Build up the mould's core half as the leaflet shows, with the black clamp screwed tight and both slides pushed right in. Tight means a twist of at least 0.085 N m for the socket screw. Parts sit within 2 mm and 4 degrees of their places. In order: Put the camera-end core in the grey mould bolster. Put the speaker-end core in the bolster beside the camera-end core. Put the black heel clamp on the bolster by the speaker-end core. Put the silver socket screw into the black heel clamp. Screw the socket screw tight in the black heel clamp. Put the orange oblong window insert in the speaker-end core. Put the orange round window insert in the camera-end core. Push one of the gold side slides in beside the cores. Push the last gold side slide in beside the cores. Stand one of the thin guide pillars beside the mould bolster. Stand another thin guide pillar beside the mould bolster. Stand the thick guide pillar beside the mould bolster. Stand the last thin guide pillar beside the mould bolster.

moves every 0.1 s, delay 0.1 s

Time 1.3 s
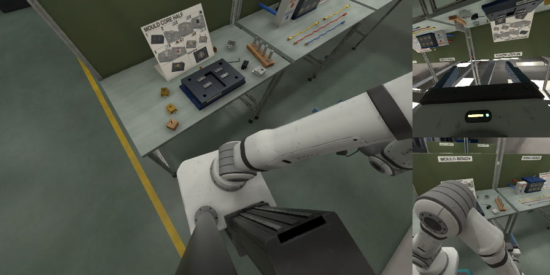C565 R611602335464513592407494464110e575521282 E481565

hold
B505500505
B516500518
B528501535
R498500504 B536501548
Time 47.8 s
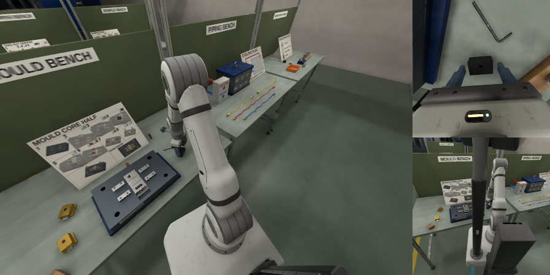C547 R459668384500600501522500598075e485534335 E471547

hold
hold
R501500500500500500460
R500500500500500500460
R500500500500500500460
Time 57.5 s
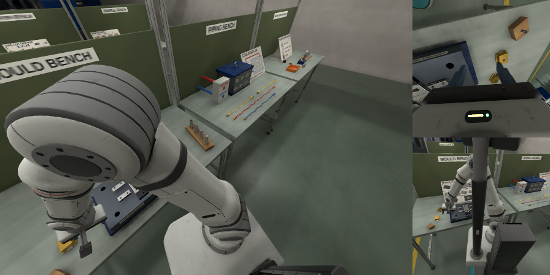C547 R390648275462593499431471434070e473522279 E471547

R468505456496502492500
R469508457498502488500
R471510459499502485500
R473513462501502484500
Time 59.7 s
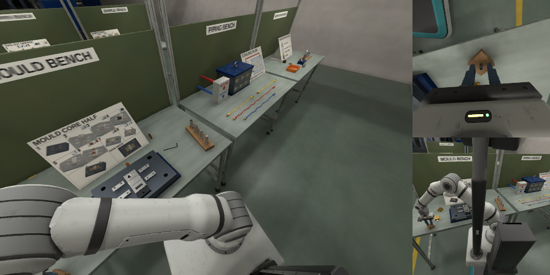C547 R367664242499600501421500439027e440551260 E471547

R500500500500501500473
hold
hold
hold
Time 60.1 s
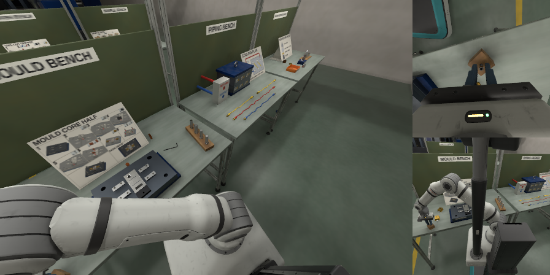C547 R367664242499600501420500440013e440551260 E471547

hold
hold
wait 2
R500490500
R500481500
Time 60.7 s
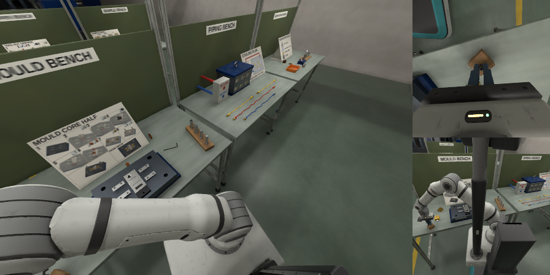C547 R367664242499600501420500440009e440551260 E471547

R500476500
R502477503500499500500
R510475513
R521473524500498499500
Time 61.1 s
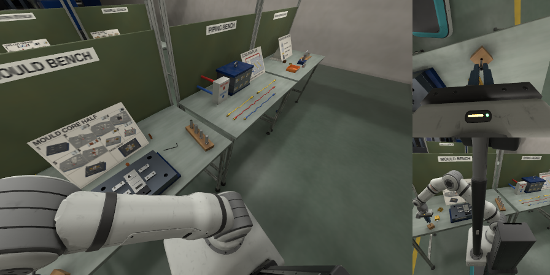C546 R368655243499600501421500439009e443546261 E471547

R529476534500497500500
R532481539500497500500
R534485541500497499500
R535487541500497499500
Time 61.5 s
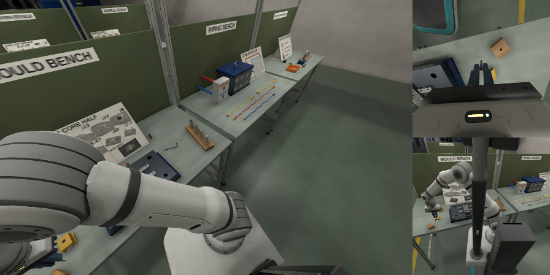C547 R379645258498600501423499436009e454535269 E471547

R535489542500496499500
R535491542500496500500
R535493543500497500500
R535494543501497500500
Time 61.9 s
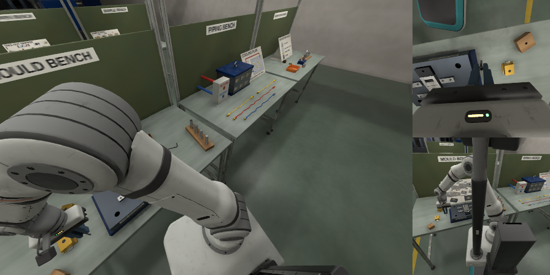C547 R394641276498600500427499432009e466525277 E471547

R536495542501496499500
R536497542501496499500
R535499543500497500500
R535501543500497500500
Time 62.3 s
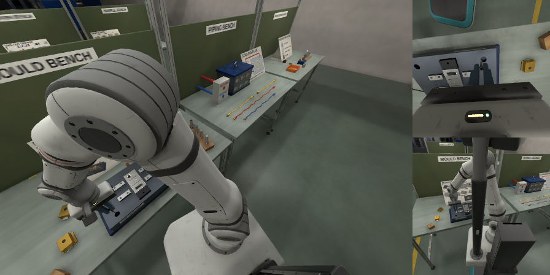C547 R409639294499600501430500428009e477520284 E471547

R535504542501497500500
R533509539501497499500
R525514530501497499500
R515516520
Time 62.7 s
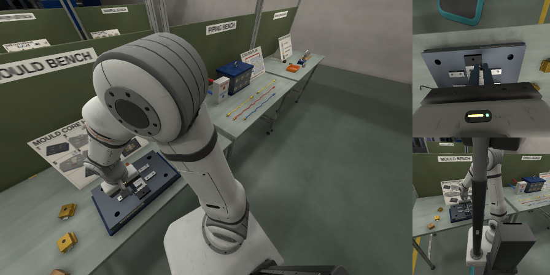C547 R423642311499600501433500425009e485517290 E471547

R507511509
R502504503500500500500
hold
hold
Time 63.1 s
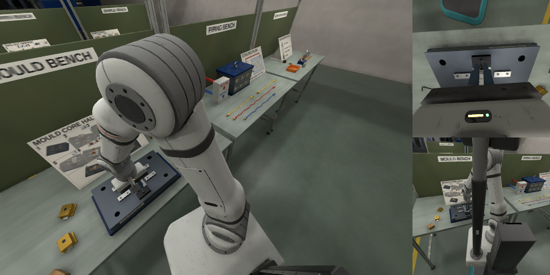C547 R426646315499600501434500425009e484518292 E471547

hold
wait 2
R500503500
R499507501
R499508501
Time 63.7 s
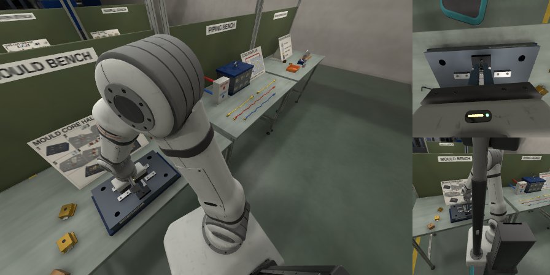C547 R426647315499600501434500425009e484518292 E471547

R499505501
R500503500
R500501500
hold
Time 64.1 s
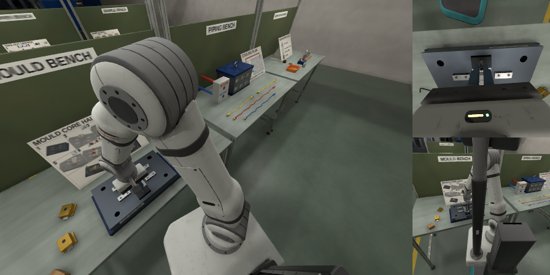C547 R426649315499600501434500425009e482519293 E471547

hold
R500506500
R500512500
R500515500
R500514500
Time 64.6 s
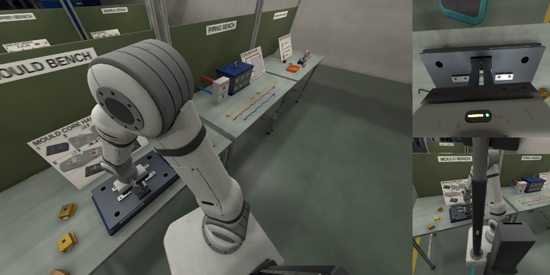C547 R426651315499600501434500425009e480520294 E471547

R500511500
R500508500
R500504500
hold
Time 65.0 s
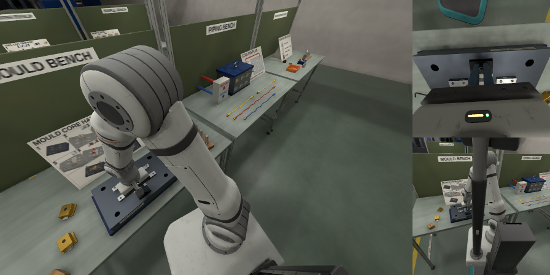C547 R426656315499600501434500425009e476522296 E471547

hold
R500500500500522500500
R500500500500545500500
R500500500500555500500
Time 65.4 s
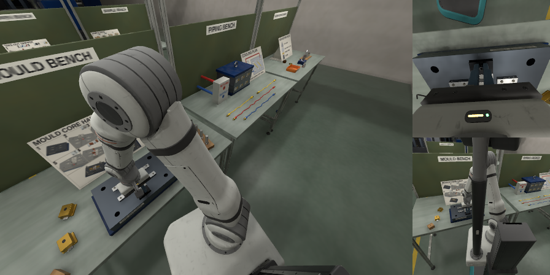C547 R426657315499600501426500433009e475522296 E471547

R500500500500555500500
R500500500500555501500
R500500500500555501500
R500500500500556500500
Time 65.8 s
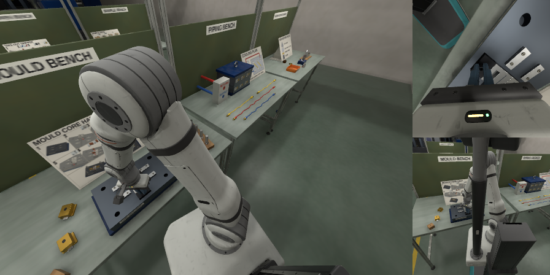C547 R426657315499600501400499507009e475522296 E471547

R499499502500556501500
R499499502500556501500
R499499502500555501500
R499499501500555500500
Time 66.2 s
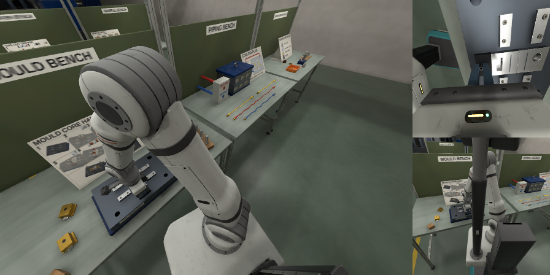C546 R426657315499600501437499578008e475522296 E471547

R499499501500556500500
R499499501500556501500
R499499501500555501500
R499499501500555501500
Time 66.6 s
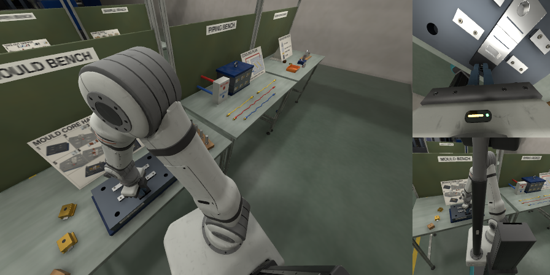C547 R426657315499600501513499599008e475522296 E471547

R499499501500556501500
R499499501500556501500
R499499501500556501500
R499499501500555501500
